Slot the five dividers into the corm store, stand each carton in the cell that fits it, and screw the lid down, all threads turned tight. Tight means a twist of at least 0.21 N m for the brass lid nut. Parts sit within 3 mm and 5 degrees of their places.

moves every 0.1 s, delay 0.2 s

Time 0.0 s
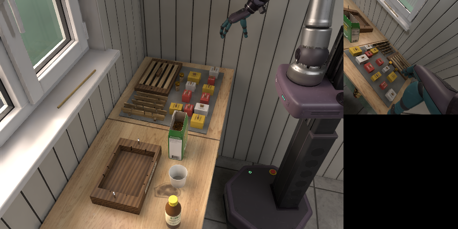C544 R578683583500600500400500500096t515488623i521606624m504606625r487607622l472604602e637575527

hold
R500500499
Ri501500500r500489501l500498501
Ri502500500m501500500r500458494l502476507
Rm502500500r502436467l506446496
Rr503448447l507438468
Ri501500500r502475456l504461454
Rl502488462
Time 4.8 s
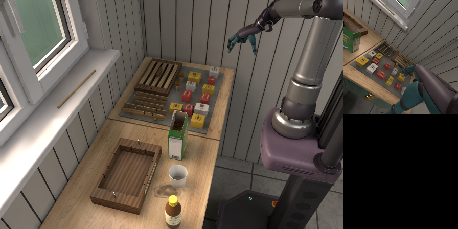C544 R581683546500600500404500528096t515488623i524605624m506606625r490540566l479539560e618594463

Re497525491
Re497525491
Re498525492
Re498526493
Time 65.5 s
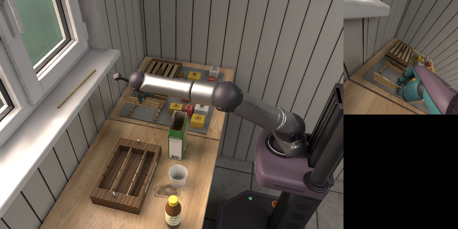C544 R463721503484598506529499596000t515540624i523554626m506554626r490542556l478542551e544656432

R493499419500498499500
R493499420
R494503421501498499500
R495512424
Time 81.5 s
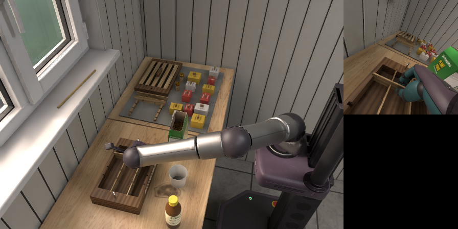C544 R457751445476596515528492596000t515539624i524553626m507553625r490543556l478542551e548674401

R501506501
hold
R501501501
hold
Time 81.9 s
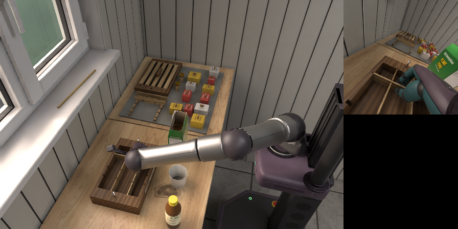C544 R458753445474595515528492596000t515539624i524553626m507553625r490543556l478542551e548675399

hold
Rt501509497i499496498m499497498
Rt500501500i500499500m500499500
Rt500498500i500502500m500502500
Rt500496500i500504500m500504500
Rt500493499i500511500m500509499r500499502l500499501
Rt500492500i500508500r500500504l500498504
Rt500496500i500505500m500505500r500499503l501497504
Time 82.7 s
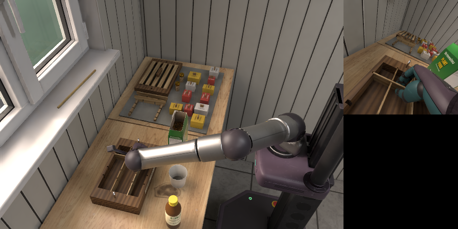C544 R457753445474595515528492596003t515537625i524555626m507555625r490543556l478542551e548675399

Ri500500499r500499506l501499505
R501499500t500501500m500500501
Rm500499500r500500503l500500503
R501496500r500500502
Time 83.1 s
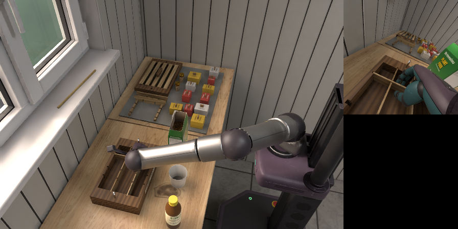C544 R457753446474595515528492596017t515531624i524563626m507563625r490541560l478539555e548675399

R502491500r500500502l500500502
R502484501
R502478501
R502469507r500499501l501500501
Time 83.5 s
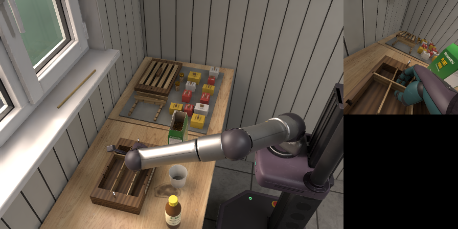C544 R457753445474595515528492596016t515531624i524562625m507562625r490541564l478539558e548674399

R503457516
R504447530
R505441544
R506444557
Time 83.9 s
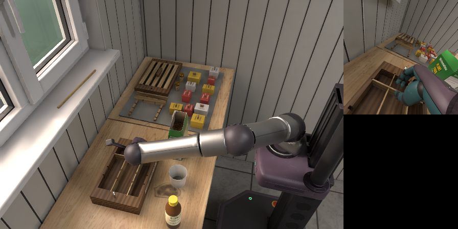C544 R458743447474595515528492596016t515531624i524562625m507562625r490540566l479539560e550669401

R508454568499500499500
R510468576498500498500
R510480582497500498500
R510490584497500497500
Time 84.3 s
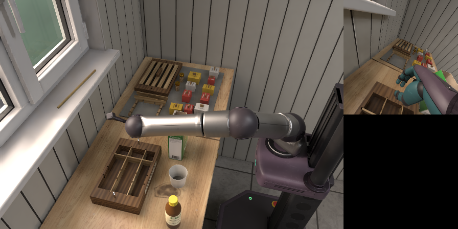C544 R459727461474595515528492596016t515531624i524562625m507562625r490540566l479539560e552659409

R509496585497501498500
R508499585497501497500
R507499586497501498500
R507499586497500497500
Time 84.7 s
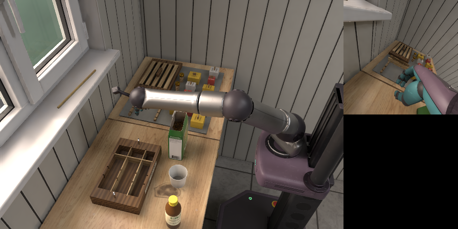C544 R463721491478597511527495596016t515531624i524562625m507562625r490540566l479539560e549654422

R508500586497500498500
R509508582497500498500
R509522575497500498500
R508539559
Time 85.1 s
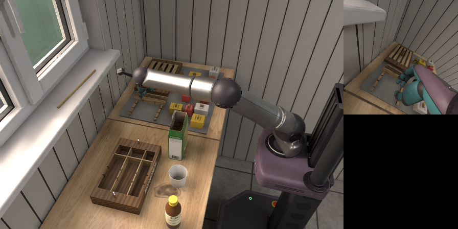C544 R465721519481598508528498596016t515531624i524562625m507562625r490540566l479539560e543656440

R505554536499500499500
R503556516
R502547504
R502531501
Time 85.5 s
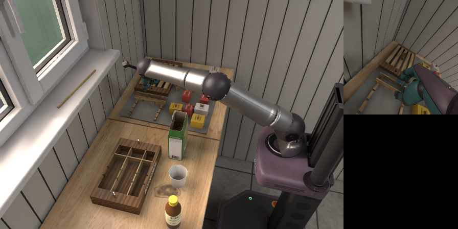C544 R468731541483598505528500596016t515531624i524562625m507562625r490540566l479539560e538663455

R502516500
hold
hold
hold
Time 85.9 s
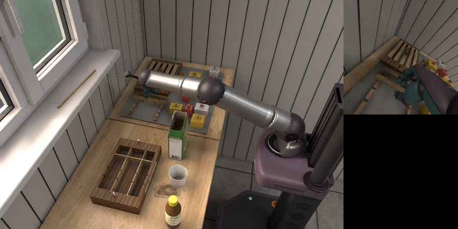C544 R468744542483598505528500596016t515531624i524562625m507562625r490540566l479539560e535668456

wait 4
R503502505t500502500m500499500
R506506510500501500500t500507498i499498500m500497499r500500498l500500498
R508512513t500502500i499501500m500499500r500501500l500499500
R507516511500502500500t500505498i499498499m500498499r500500499l500500499
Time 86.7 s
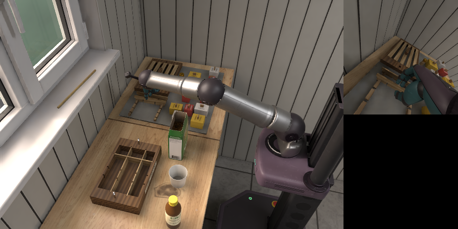C544 R468745542483598505528500596015t515532624i524562625m507562625r490540566l479539560e535668456

R506518507t500499500i500501500m500500501r500500501l500500501
R504517504t500504499i500497500m500498499r500500499l500500499
R502512502t501508497i500495499m499496498r500500497l501500497
Rt501510497m499495498
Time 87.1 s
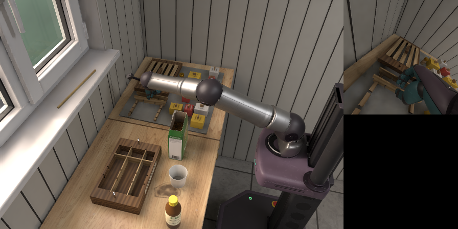C544 R470750546484598505530500595009t515536623i523562625m507560625r490540565l479539559e534671458

R501501500t500494502i500503501m500503502r500500502l500500502
Rt500497501i500502501m500502501r500500502l500500502
Rt500503499i500499500m500499499r500501499l500501500
Rt501511496i499494498m500494497r500500497l501500497
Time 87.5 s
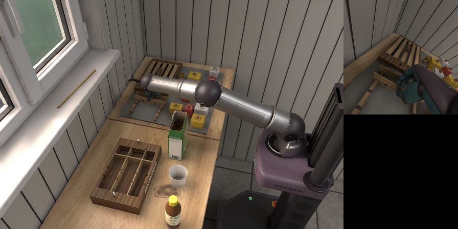C544 R470753546484598506530500595006t516538623i523559625m506558625r490540564l479539558e534673458

Rt501510497m500495498r500500497l501500497
Rr500500497l501501498
Rl500501498
Rr500500497l500500498
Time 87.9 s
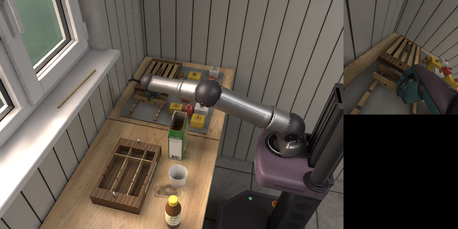C544 R470753546484598506530500595000t516541622i523557624m506556623r490540562l479539556e534672458

R501497501m500496499r500500497l500500498
R502495501l500501498
R502491501r500501498l500501498
R502487501
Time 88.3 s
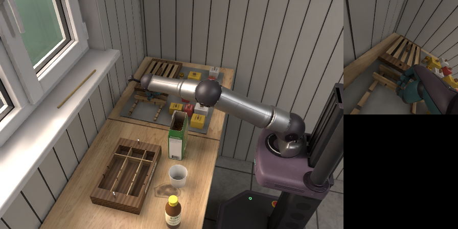C544 R470753546484598506530500595000t516541622i523557624m506556623r490540559l479540554e534672458

R502482500r499501498l500501499
R501478500r499501499l500501499
R500479500
R500482500r500502499
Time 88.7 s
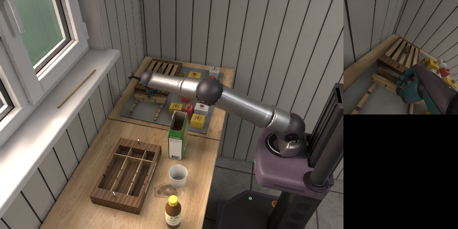C544 R470748546484598506530500595000t516541622i523557624m506556624r490541557l478541551e534671458

R501489500
R501494500
hold
hold
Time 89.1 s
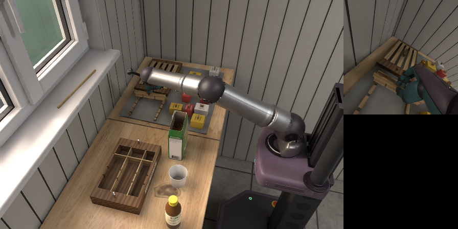C544 R470743546484598506530500595000t516541622i523557624m506556624r490543556l478542551e536668458

R501501498501499501500t500507498
R501502497503499501500m499496498
R500503495505498501500
R500504494507499500500i500497499m500495498
R500504494507499500500
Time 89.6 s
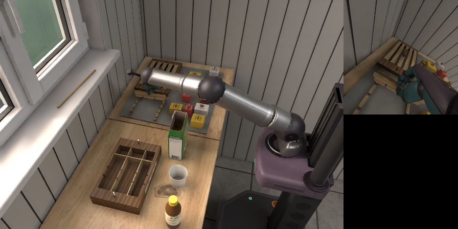C544 R470743546483598507529498596000t516541622i523557624m506556624r490543556l478542551e536668457

R500505494507499500500t500508497
R500505494507498501500
R500505494507498501500
R500505494507498501500
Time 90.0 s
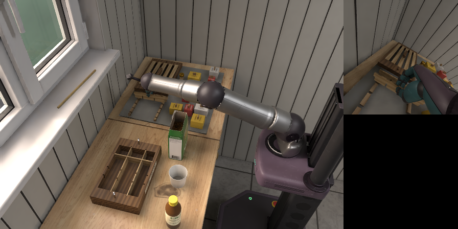C544 R470745544483597515528491596000t516541623i523557624m507555624r490543556l478542551e535669452

R500506495507499501500
R500508496
R501510499
R501507500
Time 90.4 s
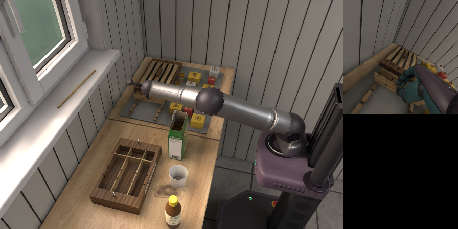C544 R469747542481596522526483595000t516541623i523557624m507555624r490543556l478542551e534671446

Rt500506498i500497500m499496498
Rt500502499i500499500m500499499
Rt500499500i500501500m500501500
R501502502495501500500t500499500
